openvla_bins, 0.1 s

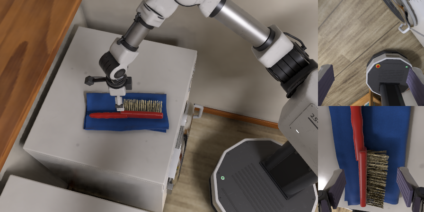R -137 -28 1141, 0 43 90, 0 -90 43, 71. L 112 591 748, 1 43 90, -51 -78 37, 96. Camera 1139, 0 -43 -90

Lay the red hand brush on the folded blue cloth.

139 115 121 128 128 128 213 128 128 128 128 128 128 255
